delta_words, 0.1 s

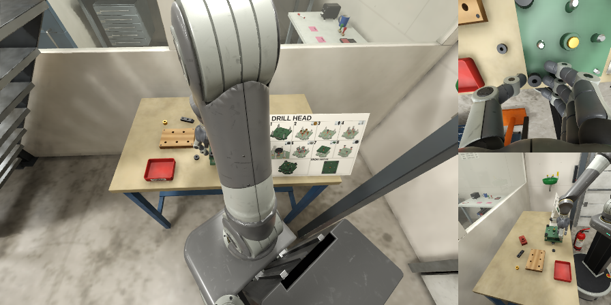R -77 671 470, 0 100 0, 99 0 -12, 30, tips 0 -28 175, 30 25 178, 0 26 178, -30 26 178. Base. Head -36 55. Camera 795, 0 82 57, 100 0 0

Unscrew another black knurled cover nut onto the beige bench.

R right 0 cw 25 open 1t500500500i500500500m500500500r500499500 B500500500
